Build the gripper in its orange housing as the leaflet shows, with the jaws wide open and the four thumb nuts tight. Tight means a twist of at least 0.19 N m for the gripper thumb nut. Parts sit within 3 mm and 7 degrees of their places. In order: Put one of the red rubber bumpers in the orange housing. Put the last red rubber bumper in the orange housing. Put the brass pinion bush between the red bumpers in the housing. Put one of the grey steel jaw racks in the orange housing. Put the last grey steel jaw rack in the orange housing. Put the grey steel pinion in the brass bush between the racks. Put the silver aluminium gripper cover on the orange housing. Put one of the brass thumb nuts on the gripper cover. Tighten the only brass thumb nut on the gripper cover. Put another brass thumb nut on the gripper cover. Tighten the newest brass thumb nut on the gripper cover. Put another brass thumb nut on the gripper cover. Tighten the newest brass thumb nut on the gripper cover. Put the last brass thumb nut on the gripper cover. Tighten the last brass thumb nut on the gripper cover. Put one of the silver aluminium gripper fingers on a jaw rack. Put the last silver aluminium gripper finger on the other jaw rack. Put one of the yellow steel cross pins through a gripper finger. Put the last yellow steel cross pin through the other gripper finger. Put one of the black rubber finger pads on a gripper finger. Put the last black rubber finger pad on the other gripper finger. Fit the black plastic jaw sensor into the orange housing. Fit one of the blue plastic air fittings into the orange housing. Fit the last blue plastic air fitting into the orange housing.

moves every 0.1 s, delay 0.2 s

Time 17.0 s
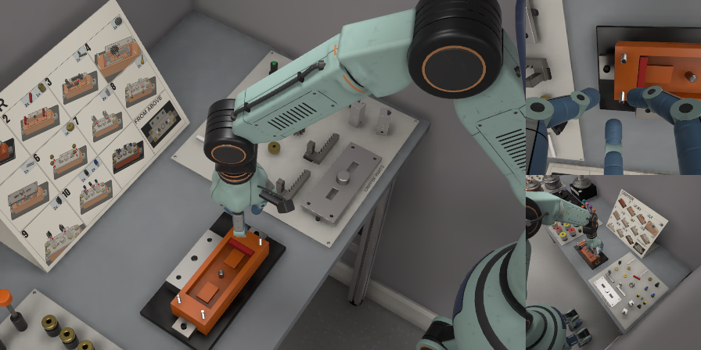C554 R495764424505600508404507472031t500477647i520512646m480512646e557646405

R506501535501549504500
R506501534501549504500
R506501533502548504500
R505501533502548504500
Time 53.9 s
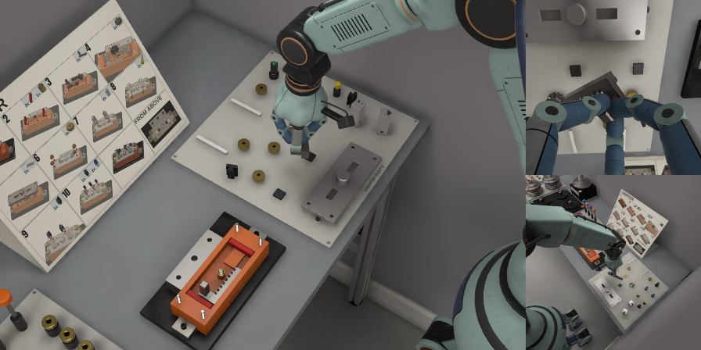C554 R516758451497600500418498443004t500488646i505503642m491507645e573639414

R481498465501453502500
R480498464501453502500
R480497463502452502500i496497498m513484489
R479498462503452502500
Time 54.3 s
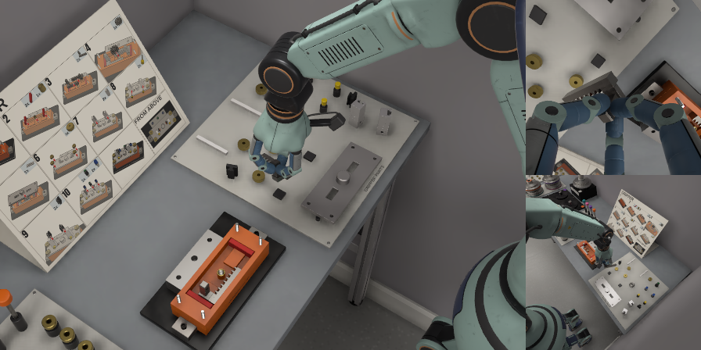C554 R509757438496600499467497406004t500488646i505503642m490507645e571638410

R479500461502453502500
R479503461502454502500
R481508465502457503500i497498499m512483489
R484514471502463503500
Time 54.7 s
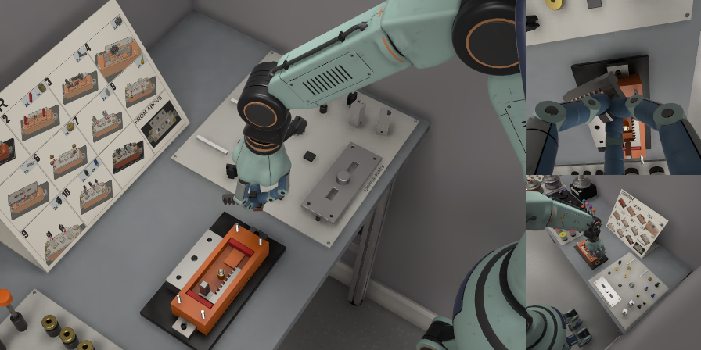C554 R499757421494600498538501407004t500488646i505503642m490507645e568639405

R490518482502475502500
R496518492501486501500
R499510498500494500500t500515491i498499499m513483488
R500503500
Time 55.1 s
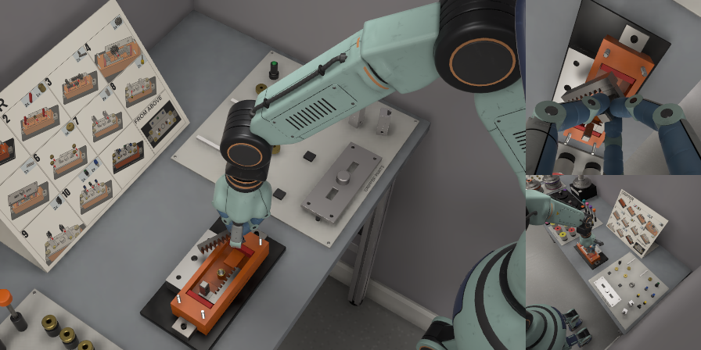C554 R492763408493600498581505442004t500487646i504502643m490506645e561643401

Ri499499500
hold
R500500500499503501500
R500500501498515501500
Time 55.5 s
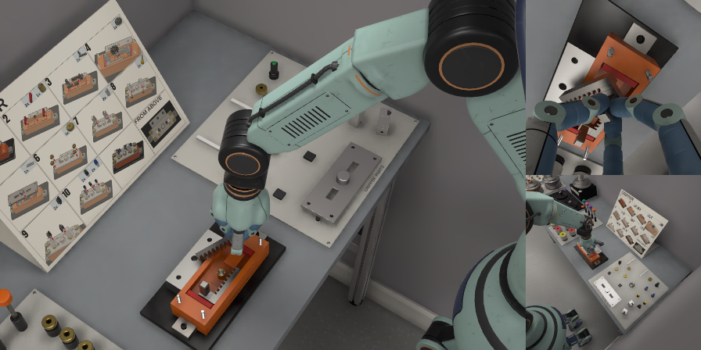C554 R492765408493600498583505445004t500487646i505503643m489506645e560643401

R501499501497529500500
R501499501496539499500
R500500501495544499500
R500500500494547499500
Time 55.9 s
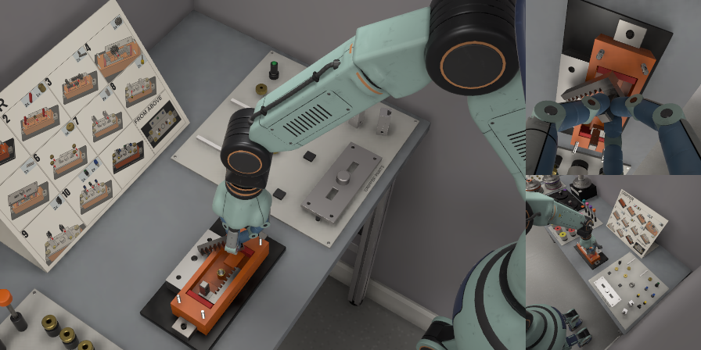C554 R492765408492600497557502418004t500487646i505503643m489506645e560643402

R500499500494548499500
R500499500494546499500t500516491
R500500500494547498500
R500500501494547498500
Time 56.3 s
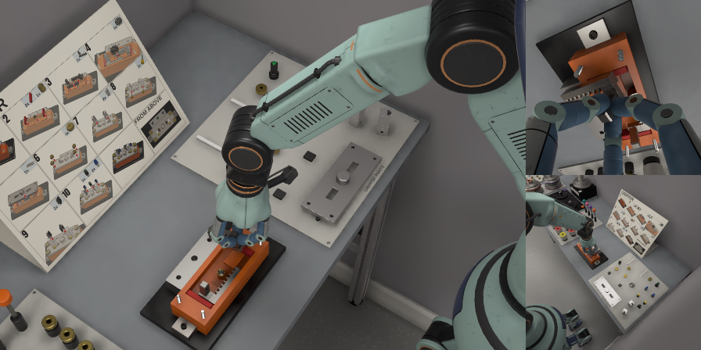C554 R492765408490599495489494401004t500487646i505503643m490506645e561643402

R500500501493547498500
R501500501493548497500
R502500501493547497500
R501500501493547497500t500517489i497500498m510479488
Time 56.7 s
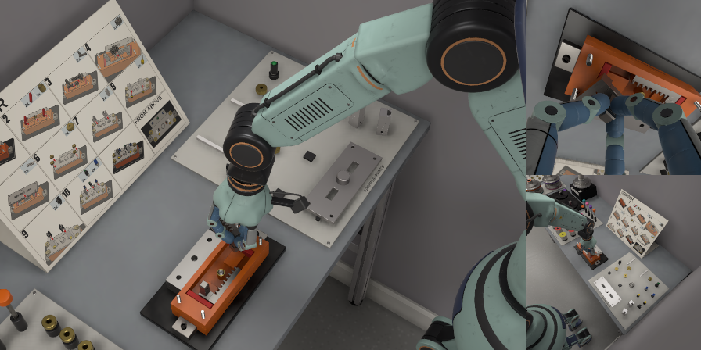C554 R492765409489599493434487426005t500487646i506502644m491508645e561643402

R501500501493547496500
R502501500493548496500t500516490i494502498m506476489
R501501501493547496500t500509496i487495492m508490494
R500501501492547496500i486493491m509496495
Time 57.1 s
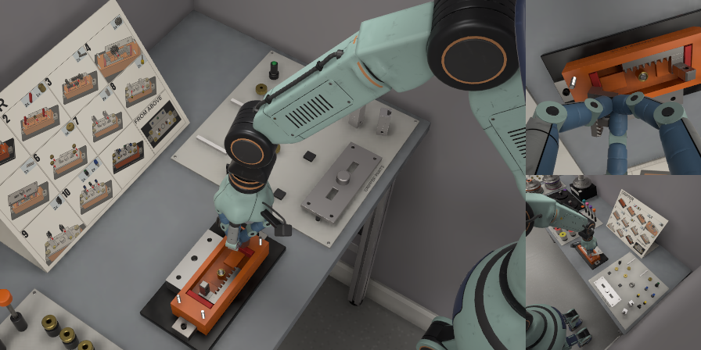C554 R492765409488599491401488498000t500493642i508504644m496501641e562642403

R500501500492546496500t500497504i502501503m495504506
R501501500495529497500t500498502i498499500m497501503
Rt500505497i489494494m505497498
R500502501500501500500t500500501i500501500m494502504
